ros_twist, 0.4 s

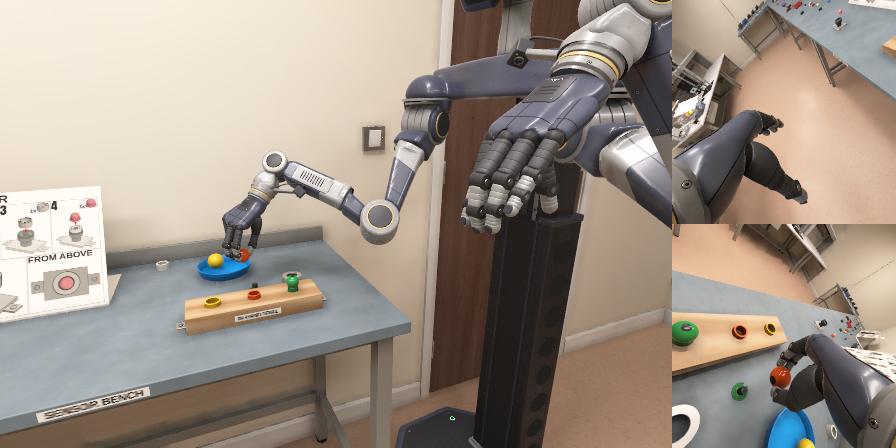R 571 -278 105, 15 -9 -98, 84 54 7, 30, tips 15 24 124, 24 69 125, 7 69 125, -10 43 56, -22 42 51. L 396 337 333, 0 0 -100, -100 0 0, 96, tips 15 12 123, 21 -106 124, 4 -106 125, -13 -107 122, -28 -104 102. Base. Camera 737 610 439, -41 -86 -29, -90 43 -2

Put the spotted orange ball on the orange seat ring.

right_twist: {linear: {x: 0.002, y: 0.117, z: 0.008}, angular: {x: 0.37, y: 0.31, z: -0.39}}
right_gripper: {position: 0.015}
right_thumb: {thumb_x: 0.000, thumb_y: 0.000, thumb_z: 0.000}
right_index: {index_x: 0.000, index_y: 0.000, index_z: 0.000}
right_middle: {middle_x: 0.000, middle_y: 0.000, middle_z: 0.000}
right_ring: {ring_x: 0.000, ring_y: 0.000, ring_z: 0.000}
right_little: {little_x: 0.000, little_y: 0.000, little_z: 0.000}
left_twist: {linear: {x: 0.000, y: 0.000, z: 0.000}, angular: {x: 0.00, y: 0.00, z: 0.00}}
left_gripper: {position: 0.096}
left_thumb: {thumb_x: 0.000, thumb_y: 0.000, thumb_z: 0.000}
left_index: {index_x: 0.000, index_y: 0.000, index_z: 0.000}
left_middle: {middle_x: 0.000, middle_y: 0.000, middle_z: 0.000}
left_ring: {ring_x: 0.000, ring_y: 0.000, ring_z: 0.000}
left_little: {little_x: 0.000, little_y: 0.000, little_z: 0.000}
cmd_vel: {linear: {x: 0.000, y: 0.000}, angular: {z: 0.000}}
